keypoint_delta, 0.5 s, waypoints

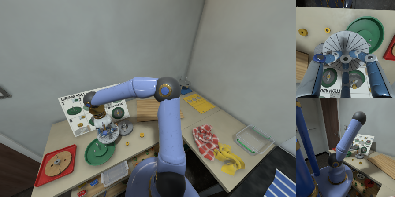R -243 535 335, 1 100 0, -100 1 2, 21, tips 0 -18 146, 16 9 146, -16 9 146. Base. Camera 683, 0 64 77, 100 0 0

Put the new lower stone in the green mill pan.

R437511450482500497512499498t500522488i476482483m523486484 B500500500
